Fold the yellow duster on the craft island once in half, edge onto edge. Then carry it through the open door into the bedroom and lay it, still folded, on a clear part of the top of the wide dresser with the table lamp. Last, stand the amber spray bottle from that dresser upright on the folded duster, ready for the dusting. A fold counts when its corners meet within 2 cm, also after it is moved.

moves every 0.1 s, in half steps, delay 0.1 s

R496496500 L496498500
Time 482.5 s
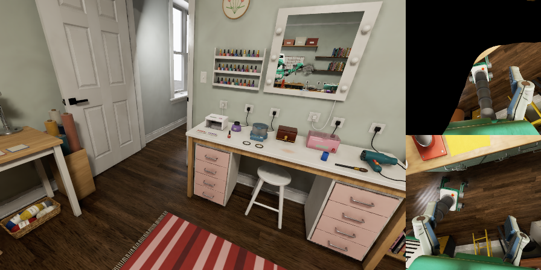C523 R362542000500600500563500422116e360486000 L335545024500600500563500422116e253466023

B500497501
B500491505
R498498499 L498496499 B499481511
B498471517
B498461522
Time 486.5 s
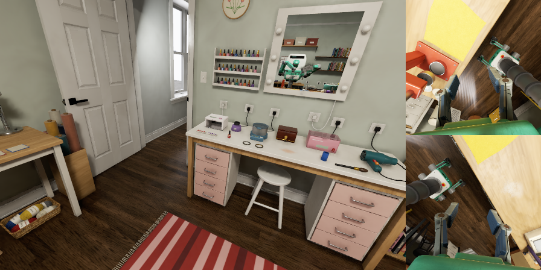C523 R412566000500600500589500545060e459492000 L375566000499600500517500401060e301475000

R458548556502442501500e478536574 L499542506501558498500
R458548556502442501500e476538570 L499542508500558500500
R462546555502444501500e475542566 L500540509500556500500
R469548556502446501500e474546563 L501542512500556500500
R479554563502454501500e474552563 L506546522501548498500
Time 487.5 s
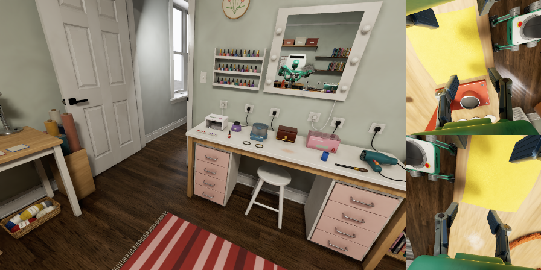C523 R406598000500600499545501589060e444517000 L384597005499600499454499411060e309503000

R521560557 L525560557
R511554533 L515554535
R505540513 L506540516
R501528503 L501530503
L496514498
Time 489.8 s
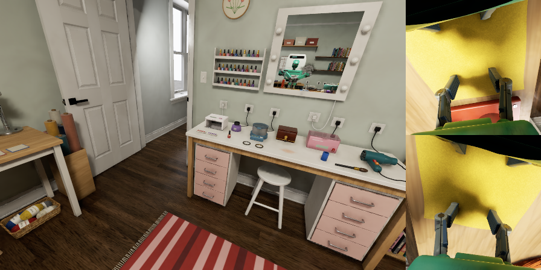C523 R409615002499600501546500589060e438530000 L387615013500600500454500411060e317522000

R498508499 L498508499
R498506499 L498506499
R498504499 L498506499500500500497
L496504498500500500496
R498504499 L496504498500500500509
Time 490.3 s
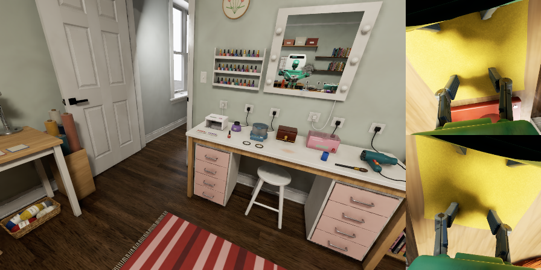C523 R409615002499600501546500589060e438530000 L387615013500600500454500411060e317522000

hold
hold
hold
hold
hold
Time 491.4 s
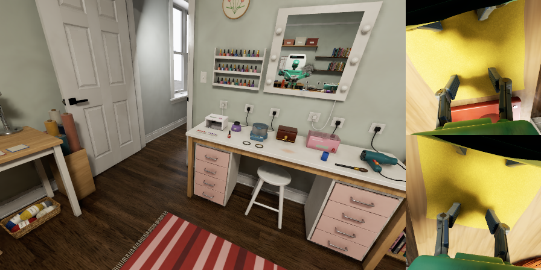C523 R409615002499600501546500589050e438530000 L387615013500600500454500411051e317522000

R498504499501500498490 L496504498500500500490
R499504497498500499490 L496504498500500500490
R498504499498500499490 L496504498500500500490
R498504499500500500490 L496504498500502500490
R497504497500500500490 L496504498500502500490
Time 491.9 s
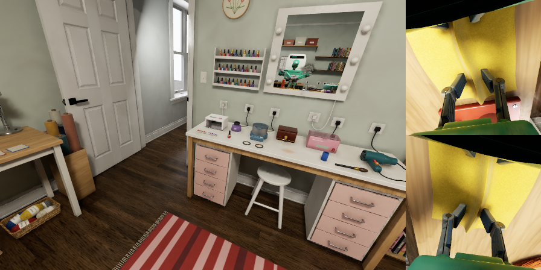C523 R409615002499600500546500589022e437530000 L387615013500600500454500411027e317522000

R499502497500500500490 L496502498500500500490
R499502497500500500490 L498502499500500500490
R498502499500500500492 L498504499500500500490
R497504497500500500494 L496502498500500500493
L496502498500500500494
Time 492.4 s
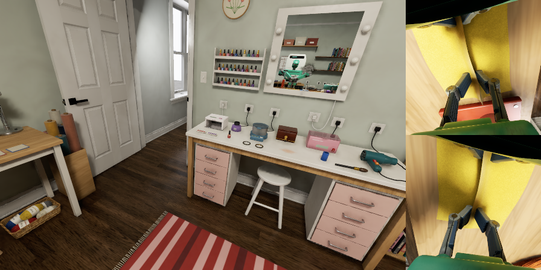C523 R409615002499600501546500589004e438530000 L387615013500600500454500411005e317522000

L496502498
hold
L496504498
R497504497
hold
hold
hold
hold
hold
R497506497
hold
R497504497
hold
hold
hold
hold
hold
hold
L496506498
hold
L496504498
R496506498
hold
R497504497
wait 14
L496506498e493524510
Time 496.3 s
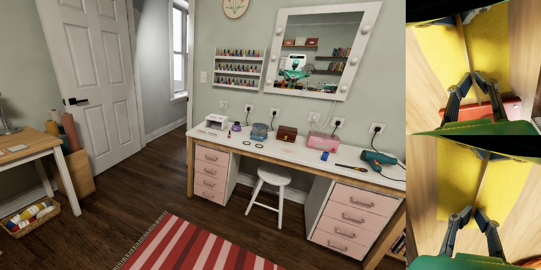C523 R409615002499600501546500589004e438530000 L387615013500600500454500411004e317522000

Le486534518
R496506498 Le480538520
R497504497 L496504498e484536517
R497496497499500497500 L496496498501500498500e488518512
R497486497502500496500 L497484497503500499500e491500505
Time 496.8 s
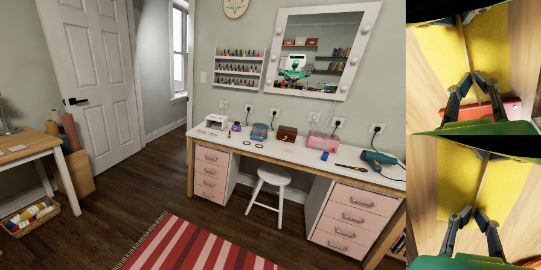C523 R409615002500600501546500589004e438530000 L387615013500600500454501411004e312527000

R495464496504500495500 L495462496505500498500
R494440493509500495500 L494440493509500495500
R494430489511500494500 L494430489512500492500
R495434482515500491500e516454479 L493434482515500491500
R492444473521498487500e519448471 L490444474522500490500
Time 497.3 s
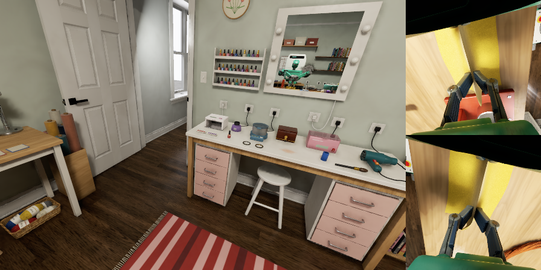C523 R408602000505599509546490588004e440518000 L386602011505599509454510412004e308513000

R489456465529498484500 L490456463528498486500
R490470458531498483500 L489470456533498484500
R490482458533498484500 L489484456534498482500e513430451
R491498461533498484500 L490498458533498484500e523446449
R493508462531498483500 L490506463533498484500e538458440
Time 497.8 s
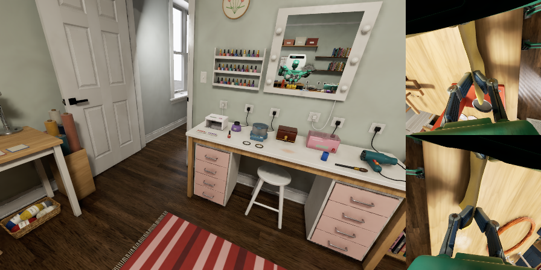C523 R406596000517593533541462583004e443503000 L384596003517592534458538417004e308493000

R487516459531500483500 L487516461533498484500e545472439
R485522456533500484500 L481522454533498484500e541494457
R480530452534500482500 L475530452533498484500e532524492
R478536451534500482500 L475536452534500482500e525550522
R476538456534500482500 L476540456534500482500e526574536
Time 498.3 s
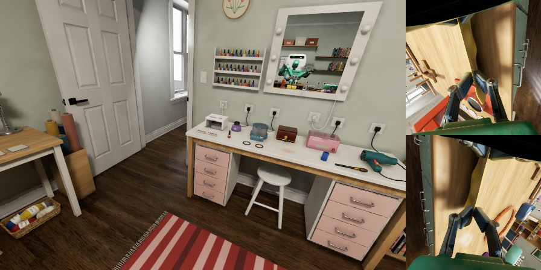C523 R402603000531573561531432566004e439504000 L380603000530573562467569435004e317493000

R478540460534500482500 L478540462534500482500e528590534
R480540465534500482500 L480542467534498482500e534596526
R483540469533500484500 L483540470531498483500e540600513
R488530477525500487500 L486530476525500487500e532582506
R492520483517500492500e464542526 L492520483519500491500e521562503
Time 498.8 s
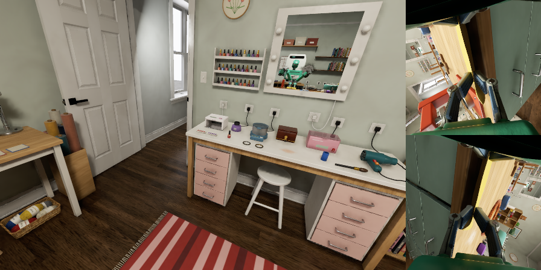C523 R398613000538550578521413545004e430522000 L376613000538550578478586455004e325515000

R494508493509502495500e476518514 L495510491e510536502
Re489508506
hold
hold
hold
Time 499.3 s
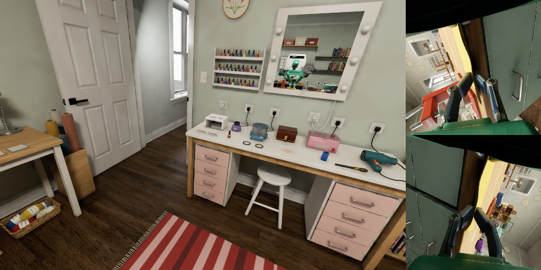C523 R397615000540545580519410540004e427524000 L375615000540544580480590460004e327519000

L496496498501500498500
R499496497502500501540 L496496498501500498540
R499496497502500501540 L498498499500500500540
R498498499500500500540 L498498499500500500540
R498498499501500498540 L498496499500500500540
R496496498501500498539 L498496499500500500528
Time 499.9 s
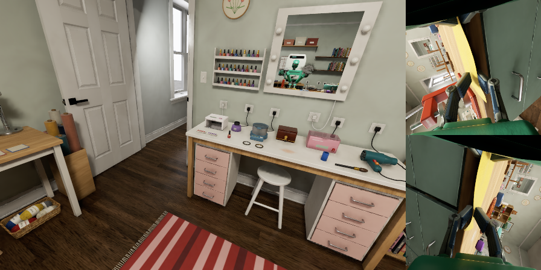C523 R398615000540544580519410540022e427524000 L375615000540544581481590460034e327519000

hold
hold
R498498499
hold
L496498498
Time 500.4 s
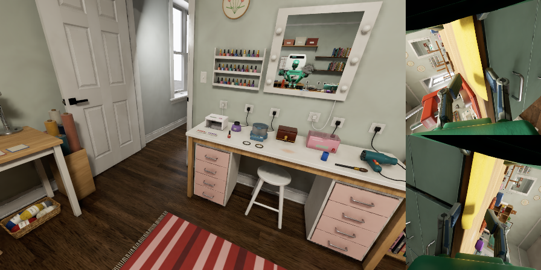C523 R397615000540544580519410540050e427524000 L375615000540544581481590460050e327519000

hold
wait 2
R502496496503498499500e495496502 L484496506505500498500e486514518
R508496492507498499500e488494503 L468496512508502497500e475524533
R510496493510500498500e482496505 L458498516509500495500e475522531
R510496493509500495500e482498507 L460498517509500495500
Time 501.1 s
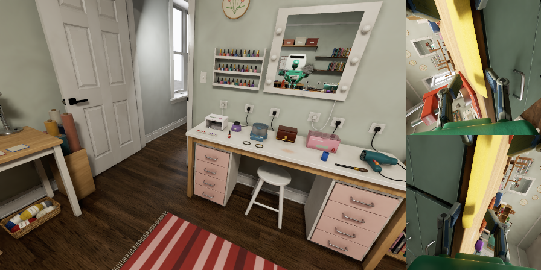C523 R399615000540540582518408536050e425523000 L370615000541540582482592464050e323523000

Re489500504 L476496509
R502496496503500499500 L492496503
R499498497
L498498499
R498498499500500500460 L498496499500500500460
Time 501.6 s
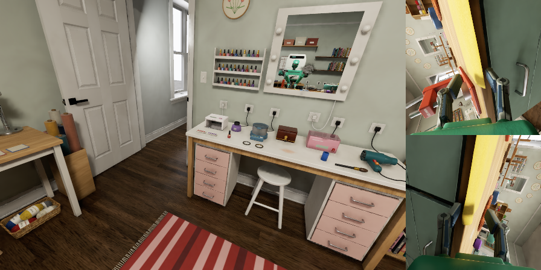C523 R400615000540538583517407534050e423524000 L367615000541538583483593466050e322523000

R498498499500500500460 L496496498501500498460
R499498497500500500460 L499496497501500498460
L499498497
hold
R498496499500500500460 L498498499500500500468
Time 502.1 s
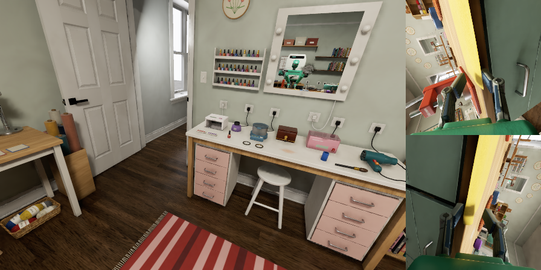C523 R400615000540538583517407534017e423524000 L367615000542537583484593467010e323523000

hold
hold
hold
hold
hold
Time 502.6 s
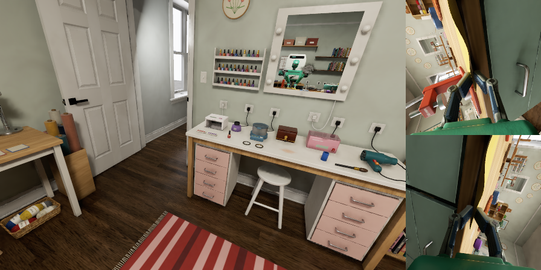C523 R400615000540538583517407534004e423524000 L367615000542537583484593467004e323523000

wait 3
R498492499 L498492499
R498480499e497482501 L498480499e499484502
R498462499e497464501 L496462498e499466502
R496448498e500452500 L498448499e500452500
R497446497e501450498 L497444497e497450501
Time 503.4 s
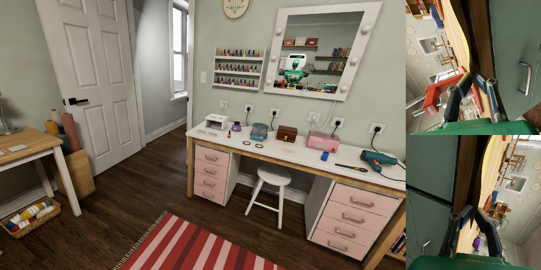C523 R400609000540538583517407534004e423517000 L367610000542537583484593467004e322517000

R499446497e501450498 L499446497e497450501
R498454499e500458500 L498456499e499460502
R498470499e501474503 L498472499e502474501
L498488499e502492501
hold
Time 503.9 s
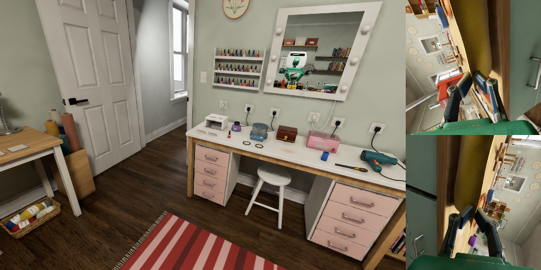C523 R400599000540538583517407534004e423508000 L367599000542537583484593467004e323508000

hold
hold
hold
hold
hold
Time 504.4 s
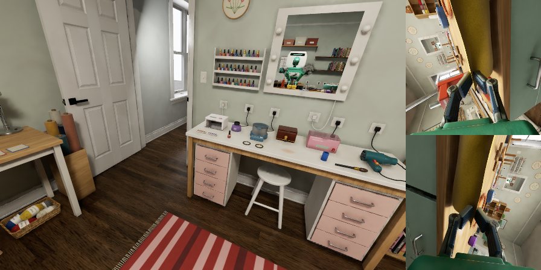C523 R400599000540538583517407534004e423508000 L367599000542537583484593467004e323508000

hold
R492490499497500501500e494482499 L492488499497498503500
R486478498493502501500e481464498 L484478497493498506500
R473460497485502504500e478432490 L471460496485498509500
R460448496478500510500e493416477 L463448495477500512500
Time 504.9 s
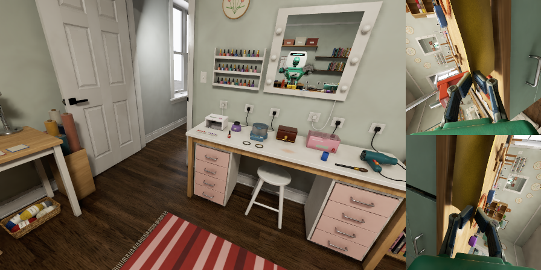C523 R399597000540541582518409537004e420501000 L366597000540541582481591463004e319502000

R456440496475500513500e508414466 L456438496475500513500
R458442497475500513500e516426463 L459442495475500511500
R469454497481500509500 L469454495481500509500
R479470497487500505500 L482470496487500505500
R490486498 L492486499
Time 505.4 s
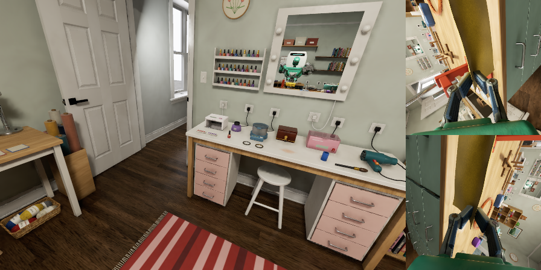C523 R389584000536561571526420555004e421484000 L356584000535561571473579446004e302485000

hold
hold
L499496497499500502500
R499496497499498502500 L499496497
R499496497
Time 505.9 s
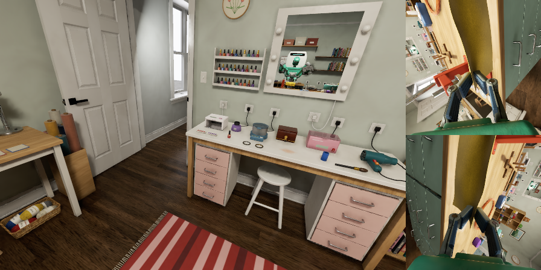C523 R388583000535562571527421555004e421483000 L356583000534562571472579445004e301484000

R501496498500500500500
hold
hold
hold
R501498498 L501498498
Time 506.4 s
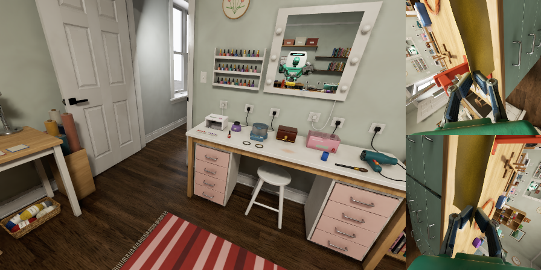C523 R388583000535562571527421556004e422483000 L356583000534562571472579445004e301484000

hold
hold
hold
hold
hold
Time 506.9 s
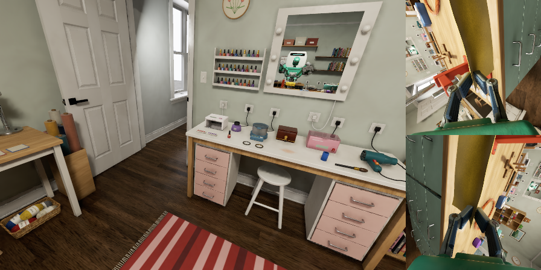C523 R389583000535562571527421556004e422483000 L356583000534562571472579445004e302484000

hold
hold
hold
B500501500
B500505500
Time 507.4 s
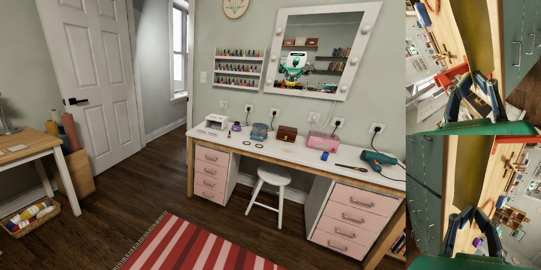C523 R389583000535562571527421555004e422483000 L356583000534562571472579445004e302484000

B501511501
B501517501
B502524501
B502530501
B502536502
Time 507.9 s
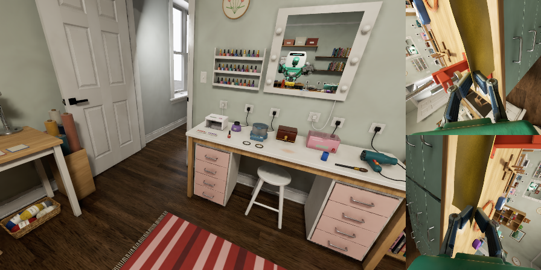C523 R382583000534562571527421555004e412483000 L350583000534562571472579445004e292484000

B502541502
B503546502
B503550503
R498498499 B503555503
B503560503
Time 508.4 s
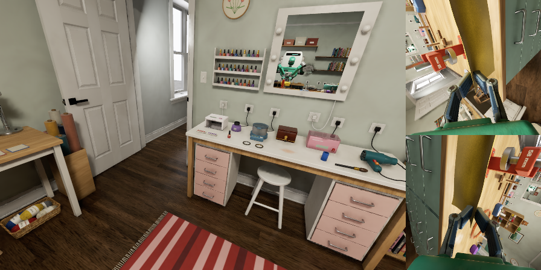C523 R358583000534562571526421556004e390483000 L325583000533562571473579444004e270484001

B504564503
B504567504
B504570504
B504572504
B505574504
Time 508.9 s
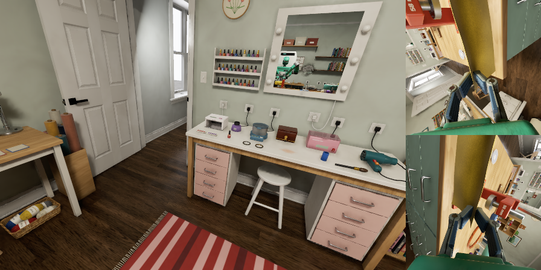C523 R325583003533562572525421556004e359484000 L292583018532562572474579444004e237484017

B505575504
B504576504
B504577504
B505577504
B505576504
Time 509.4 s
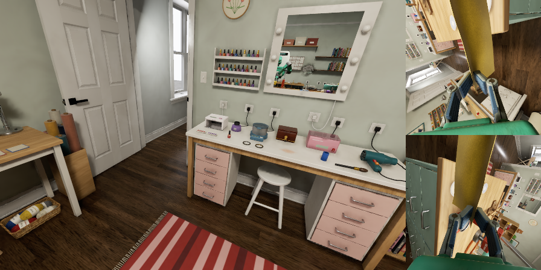C523 R289583022532562572524421556004e323483000 L256583036531562572475579444004e201484035

B504575504
B504574504
B504572504
B504568504
B504565503
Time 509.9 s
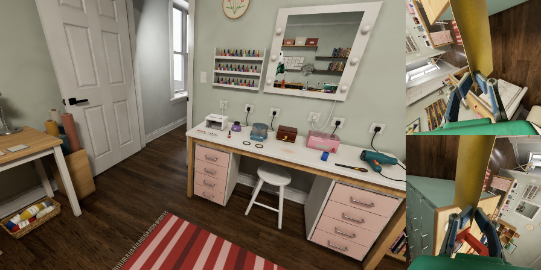C523 R253583040531562572523421557004e289483000 L220583054530562572476579443004e166484052

B504562503
B504558503
B503553503
B503549503
B502544502
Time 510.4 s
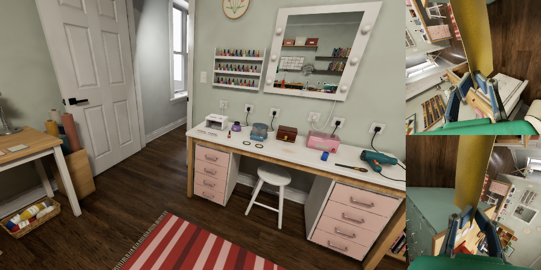C523 R228583053531562573523421557004e262483013 L194583067530562573476579443004e138484065

B502539502
B502533502
B502527502
B501521501
B501514501
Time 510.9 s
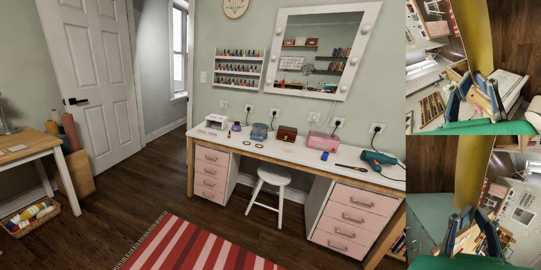C523 R211583061530562573522421557004e247483021 L177583075529562573477579443004e123484071

B501508500
hold
hold
hold
hold
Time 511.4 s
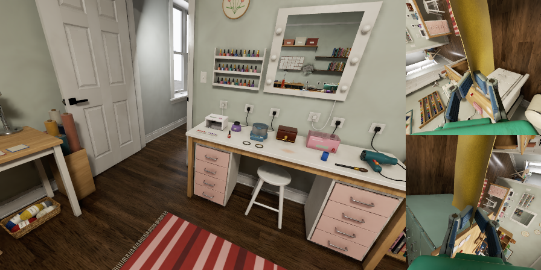C523 R209583062530562573523421557004e245483022 L176583076529562573476579443004e122484072

hold
hold
hold
hold
hold
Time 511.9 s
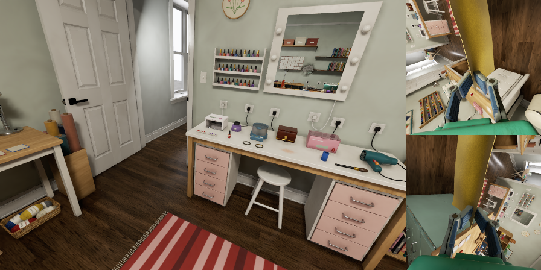C523 R209583062530562573523421557004e245483022 L175583076529562573476579443004e121484073

hold
hold
hold
hold
hold
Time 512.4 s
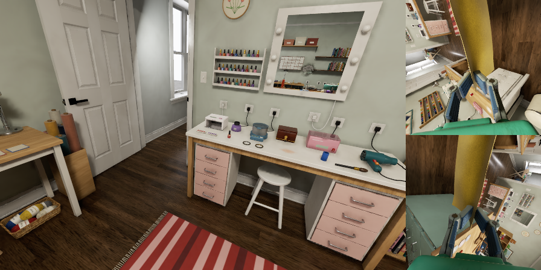C523 R209583062530562573523421557004e245483022 L175583076529562573476579443004e121484073

hold
hold
B502500500
B506501500
B510501500
B513502500
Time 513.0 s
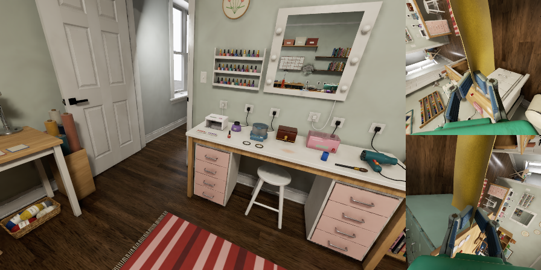C523 R210583064530561573523421557004e245483024 L176583077529562573476579443004e122484075

B517502500
B521503500
B524503500
B527503500
B530503500
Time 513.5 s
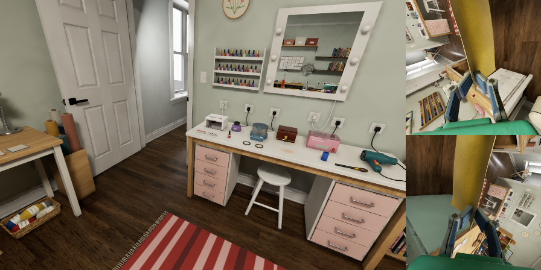C523 R212583075530562573523421557004e248484035 L179583088529562573476579443004e124484085

B534503500
B537504500
B540504500
B543505500
B547505501
